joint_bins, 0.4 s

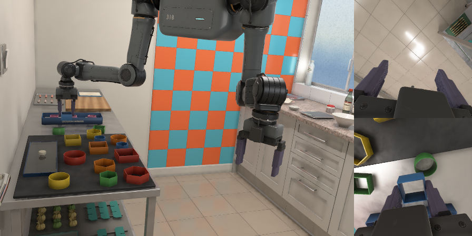R joints 5 -1 81 93 -67 -96 -72, 195 -568 101, 0 0 -100, 85 -53 0, 47. L joints -16 -5 29 122 14 -107 -43, 274 421 190, 0 0 -100, 0 -100 0, 94. Torso joints 668. Base. Camera 1080 726 524, -78 -57 -26, -61 79 9

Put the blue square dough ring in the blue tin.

112 176 128 74 141 153 116 121 128 128 128 128 128 128 128 255 128 128 128 128
